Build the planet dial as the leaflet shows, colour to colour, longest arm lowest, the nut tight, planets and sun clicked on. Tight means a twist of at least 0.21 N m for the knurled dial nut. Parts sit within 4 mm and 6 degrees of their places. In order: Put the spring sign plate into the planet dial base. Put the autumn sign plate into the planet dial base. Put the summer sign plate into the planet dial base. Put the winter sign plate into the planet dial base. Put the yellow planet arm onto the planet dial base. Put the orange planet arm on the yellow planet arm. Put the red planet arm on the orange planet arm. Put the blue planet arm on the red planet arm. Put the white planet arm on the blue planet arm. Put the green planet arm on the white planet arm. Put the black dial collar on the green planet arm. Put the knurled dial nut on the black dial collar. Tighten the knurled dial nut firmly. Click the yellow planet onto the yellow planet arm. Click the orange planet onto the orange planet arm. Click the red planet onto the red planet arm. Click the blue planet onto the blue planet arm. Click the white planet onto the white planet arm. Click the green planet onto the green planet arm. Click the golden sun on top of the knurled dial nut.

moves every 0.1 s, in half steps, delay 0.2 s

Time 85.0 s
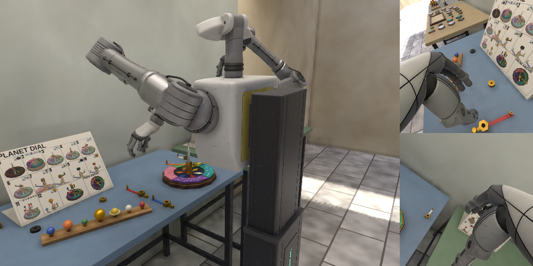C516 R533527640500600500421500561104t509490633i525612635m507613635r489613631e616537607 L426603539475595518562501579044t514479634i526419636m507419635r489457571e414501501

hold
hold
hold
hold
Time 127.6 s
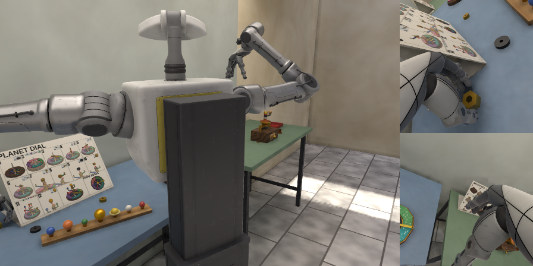C516 R541527607500600500447500585104t509490633i525612635m507613635r489613631e607537548 L303652479501600501433502426043t514479634i526419635m507420635r489456571e329543418

L502500499t502490500i500510500m500510500
Lt502490500i500511500m500506500
Lt500502500i500505500m500506500
Lt500498499i499500500m500503499
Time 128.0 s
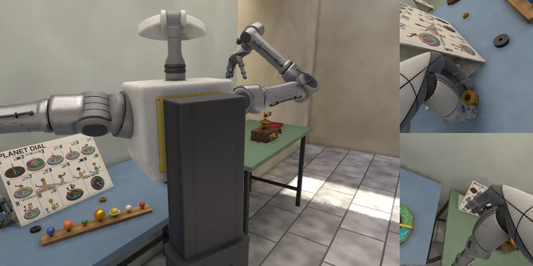C516 R541527607500600500447500585104t509490633i525612635m507613635r489613631e607537548 L304653480501600501433502426027t515471635i526429636m507428636r489456571e329543418

L502498499t501490497i499503498m499505497r500500498
L500490500t502481495i499505498m499506497r500500497
L500482500t502481495i499507498m499507497r500500497
L500478497t501483495m500508497r500500497
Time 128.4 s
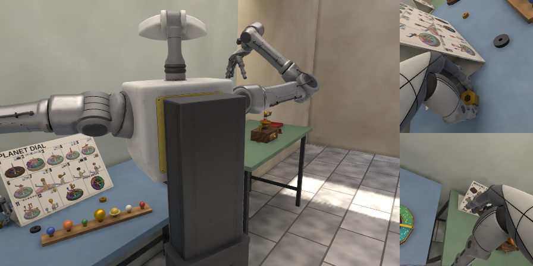C516 R541527607500600500447500585104t509490633i525612635m507613635r489613631e607537548 L304652480501600501433501426026t515471634i526429635m507429635r489456569e329543418

L500478497t501484496i499508498m500509497r500500497
L495476497t501484496r500500497
L489472493t501485496r500500497
L481462487t501484496r500499497
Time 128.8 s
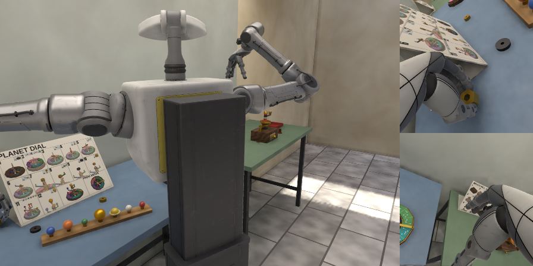C516 R541527607500600500447500585104t509490633i525612635m507613635r489613631e607537548 L303647479501600501433501426024t515470634i526430635m507429636r489456565e329540417

L476446484t501484496r500499497
L485422489t501484496r500499497
L502402499t501484496r500499498
L517386504t501484496
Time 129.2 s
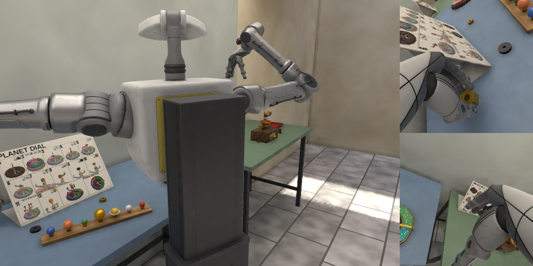C516 R540527607500600500447500585104t509490633i525612635m507613635r489613631e607537548 L299634477501600502433501426024t515470634i526430635m506429636r489455561e330534413

L530380508t501484496r500498499
L547382516502500499500t500484496
L559388524t500485495
L567398527t500485495
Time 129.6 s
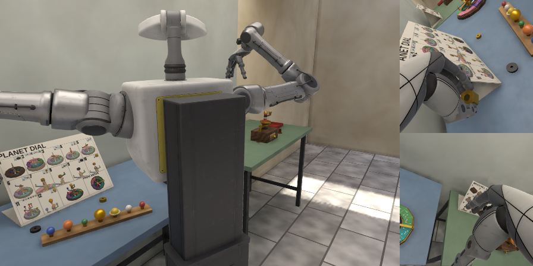C516 R541527607500600500447500585104t509490633i525612635m507613635r489613631e607537548 L305612479500600502433501426024t515470634i526430635m506429636r489453560e335521404

L574408529t500485495
L582416536t500485496
L587422542t500485496
L594428547t500485496
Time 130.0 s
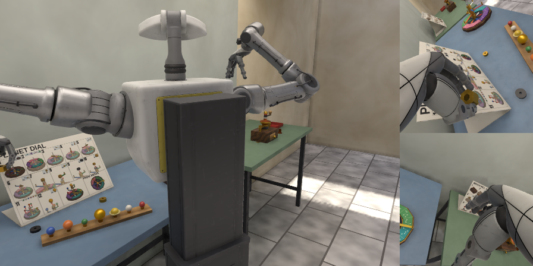C516 R541527607500600500447500585104t509490633i525612635m507613635r489613631e607537548 L320592486500600502433501426024t515470633i526430635m506429636r489453560e340513397

L599432550t500485496
L600438552t500485496
L600444552500502497500t500485496
L602450553500504497500t500485496
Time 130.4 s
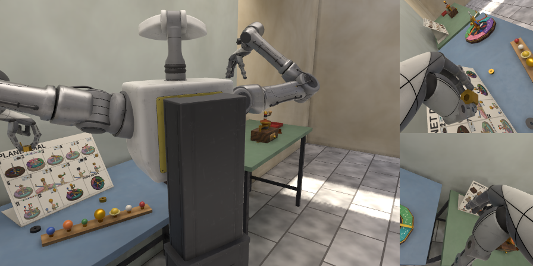C516 R541527607500600500447500585104t509490633i525612635m507613635r489613631e607536548 L343576498500600501433501426024t515470633i526430635m506429636r489453560e341510396

L603452558502506499500t500485496e479498546
L604454559502508499500t500485496
L605456561502510499500t500485496
L604464562502510499500t499485496
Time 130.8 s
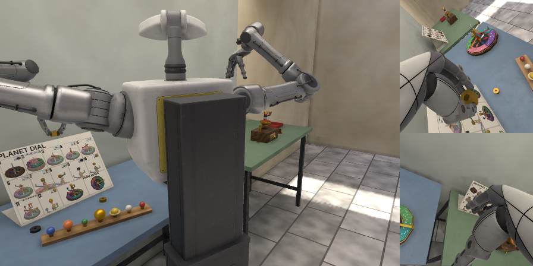C516 R541527607500600500447500585104t509490633i525612635m507613635r489613631e607536548 L362567509500600501430501429024t515470633i526431635m506429636r489453560e337510405

L602468566502508499500t499485496
L602476566500508497500t499485496e479498609
L603482568503510497500t499485496e488494620
L604484572503510497500t499485496e494496627
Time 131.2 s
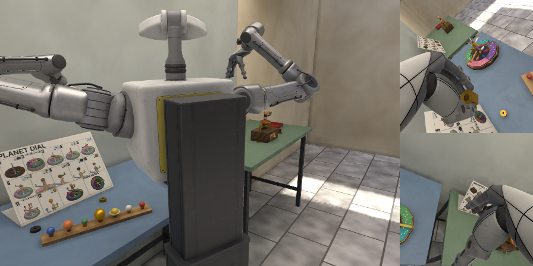C516 R541527607500600500447500585104t509490633i525612635m507613635r489613631e607537548 L384561523500600500426500433024t515470633i526431635m506429636r489453560e332510426

L604486572502508499500t499485496m500510496e503496635
L604490572502508499500t499485496e515496636
L606492571502510499500t499485496e523498634
L606498568502510499500t499485496e535498632
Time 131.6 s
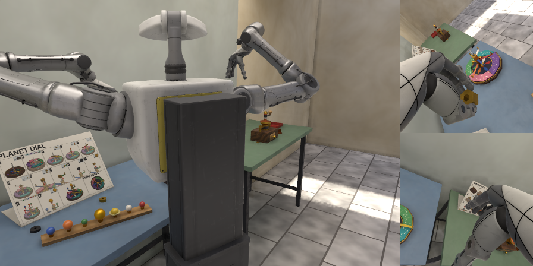C516 R541527607500600500447500585104t509490633i525612635m507613635r489613631e607537548 L407558539500600500421500438024t515470633i526431635m507429636r489453560e332509454

L604502569503510497500t499485496e544502628
L603506570503510497500t499485496e554504624
L600512573503510500500t499485496e563504619
L599518572503510500500t499485496
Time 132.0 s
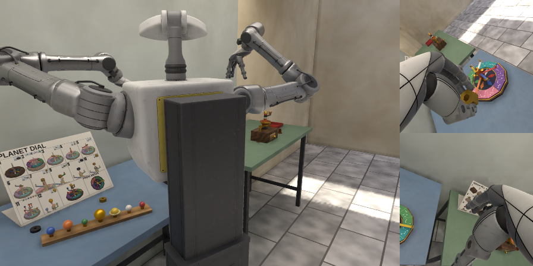C516 R541527608500600500447500585104t509490633i525612635m507613635r489613631e607537548 L432559556501600500416501445023t515470633i526431635m507429636r489453560e342508482

L599526569503508497500t499485496
L596536568503508497500t499485496
L595544567502508499500t499485496e582530593
L593554565503508500500t498485496e586534585
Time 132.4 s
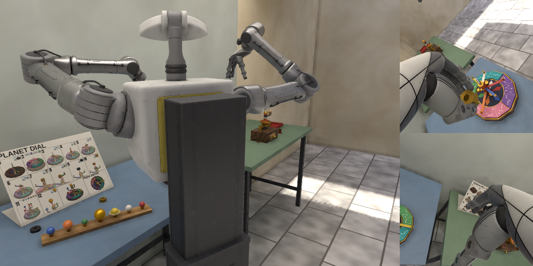C516 R541527608500600500447500585104t509490633i525612635m507613635r489613631e607537548 L451564570501600500413501450023t515470633i526431635m507429636r489453560e357512505

L590560561504508499500t498485496e588542578
L586570556503508497500t498485496e586550569
L576580551503508497500t498485496
L559590539503508500500t498485496i499505498
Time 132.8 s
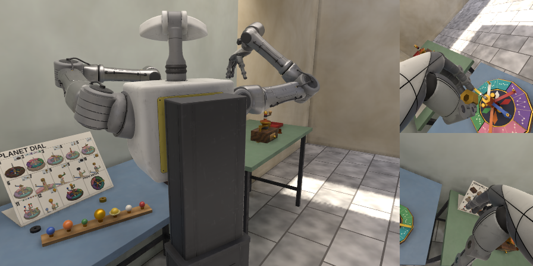C516 R541527608500600500447500585104t509490633i525612635m507613635r489613631e607536548 L473579585501600499410501457023t515470634i526431635m507429635r489453560e375519521

L541594528503506500500t498485496
L523584515504504499500t498485496
L508568506504504499500t498485496
L500544503t498485496
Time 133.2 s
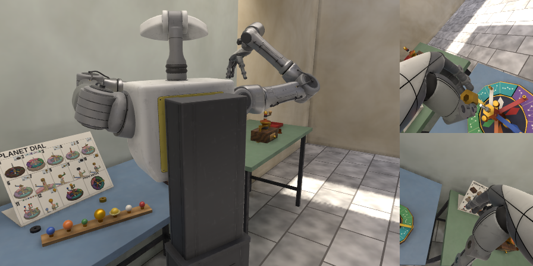C516 R541527608500600500447500585104t509490633i525612635m507613635r489613631e607536548 L481596590501600499408501460023t515470634i526431634m507429635r489453560e386532528

L497522500t498485496
L499506498t498485496
L500502497t498485496
Lt498485496
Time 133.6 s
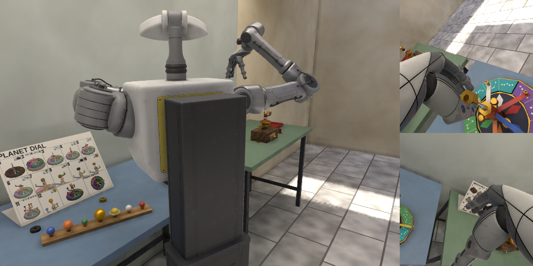C516 R541527607500600500447500585104t509490633i525612635m507613635r489613631e607536548 L481602591501600501408501461023t515470634i526431634m507429635r489453560e387537529

Lt498485496
Lt498485496
Lt498485496
Lt498485496i499505499
Lt497485496
L498498494t497485496
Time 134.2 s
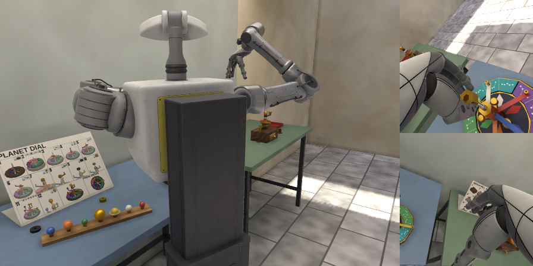C516 R541527607500600500447500585104t509490633i525612635m507613635r489613631e607536548 L481602591501600501408501461023t515470634i526431634m507429635r489453560e387537529

L496498493t497485496
Lt497485496e503492500
Lt497485496
Lt497485496
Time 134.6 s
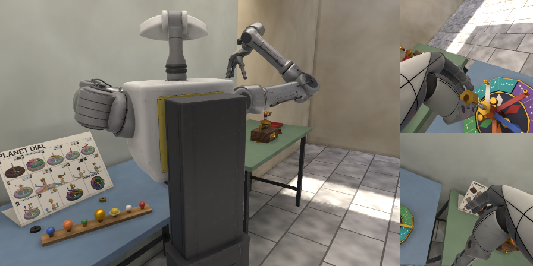C516 R541527607500600500447500585104t509490633i525612635m507613635r489613631e607536548 L481603591501600501408501461023t515470634i526431635m507429635r489453560e387536529

Lt497485496
L499496496501502502500t497485496
L499496493506508501500t497485496
L501498492510514502500t497485496
L501498492513514503500t497485496
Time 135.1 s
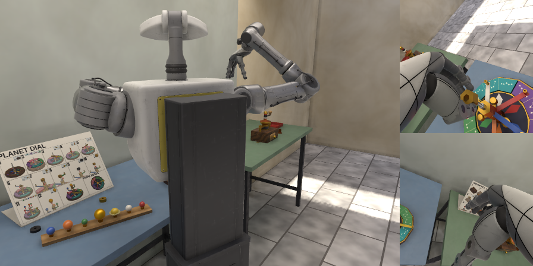C516 R541527608500600499447500585104t509490633i525612635m507613635r489613631e607536548 L480602591501600501407501463023t515470634i526431635m507429635r489453560e387536528

L499500493510512502500t497485496
L498508494t497485496
L499516496t497485496
L500520497t497485496
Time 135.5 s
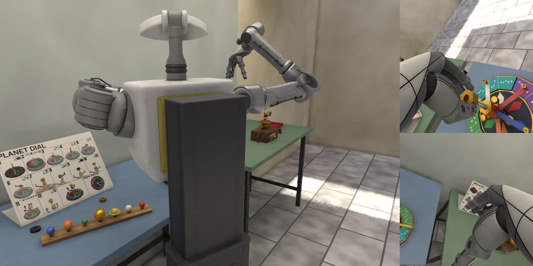C516 R541527607500600500447500585104t509490633i525612635m507613635r489613631e607536548 L481603590500600509404502472023t515470634i526431635m507429635r489453560e386537528

L500524497t497485496
L500528497502500499500t496485496
L501528494t496485496
L499526496t496485496
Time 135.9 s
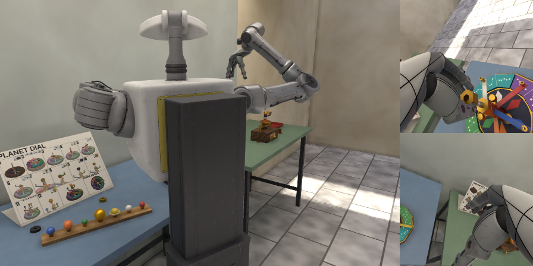C516 R541527608500600500447500585104t509490633i525612635m507613635r489613631e607536548 L481609590500600509404502472023t515470634i526431635m507429635r489453560e386541528

L499524496t496485496
L500522497t496485496
L500518497t496485496
L501512494t496485496
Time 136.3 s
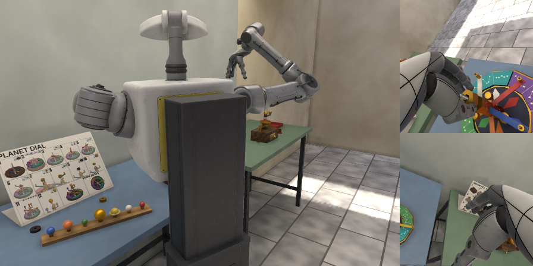C516 R541527607500600500447500585104t509490633i525612635m507613635r489613631e607536548 L481615590500600509404503472023t515470634i526432635m507429635r489453560e387545528

L501506494t496485496
Lt496485496
Lt496485496i499504499
Lt496485496
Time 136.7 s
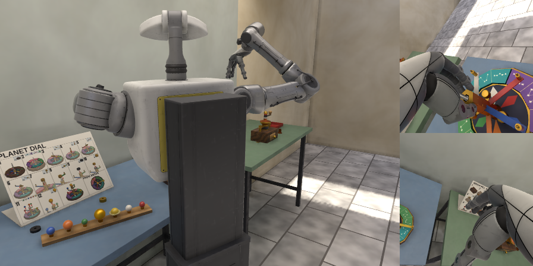C516 R541527608500600500447500585104t509490633i525612635m507613635r489613631e607536548 L481617590500600509404503472023t515470634i526432635m507429635r489453560e387546528

Lt496485496
Lt498492498i499502500m500506498
Lt500499500i500501500m500501500
Lt500501500i500499500m500499500
hold
Lt500500499i500498500m500499500
Lt500501500m500499500
Lt499504500i500495500m500495500
Lt499507500i500493500m500493499r500502505
Lt499505500i500493500r500503507
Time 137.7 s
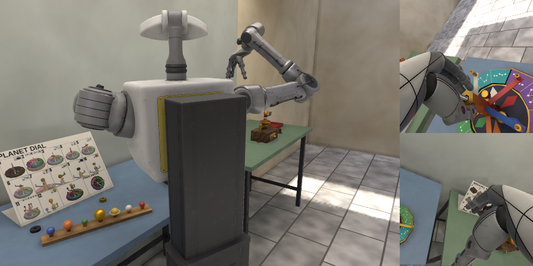C516 R541527607500600500447500585104t509490633i525612635m507613635r489613631e607536548 L481617590500600509404503472030t515473634i526429635m507427636r489453560e387546528

Lt500502500m500497500r500503507
Lr500501506
Li500499500
L497478497500498500500r500500503
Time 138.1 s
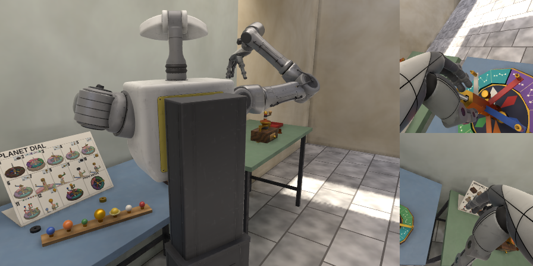C516 R541527607500600500447500585104t509490633i525612635m507613635r489613631e607536548 L481617590500600509404503472041t514478634i526422635m507421635r489456568e387546528

L495436497500492500500e492458499
L482402494500486500500e478432495
L461388488498480501500e463428484
L438394479497474500500e443432469
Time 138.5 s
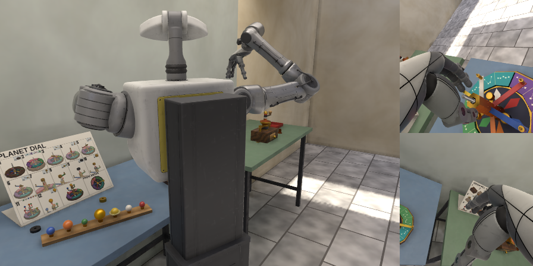C516 R541527608499600499447500585104t509490633i525612635m507613635r489613631e607536548 L479606590500600509406503466041t514478634i526421635m507421635r489456571e384538527

L413414471499472498500e426444455
L395438465499470498500e416458443
L383462462497468500500
L379482460497468500500
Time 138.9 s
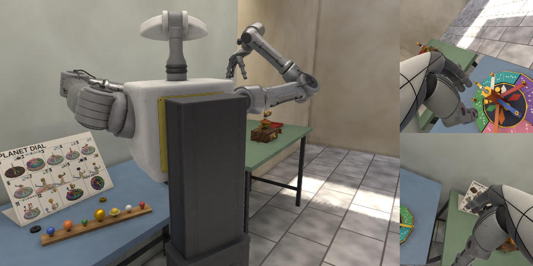C516 R541527607499600500447500585104t509490633i525612635m507613635r489613631e607536548 L462587585499600508415503448041t514478634i526421635m507421635r489456571e368526518

L379498458497468500500
L379512455497468500500
L379522455497468500500e431512417
L378530456498468501500
